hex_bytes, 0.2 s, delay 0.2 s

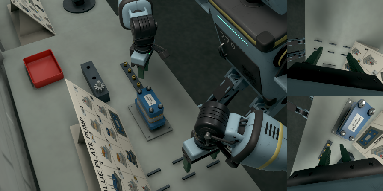R -10 822 748, 0 100 0, -35 0 -94, 30. L 152 794 378, 1 100 0, -89 0 -45, 78. Base. Camera 992, -1 79 61, 100 1 0

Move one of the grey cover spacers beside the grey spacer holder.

95BA187DC7FC7F858AB9B8008008008008008004A7800800800
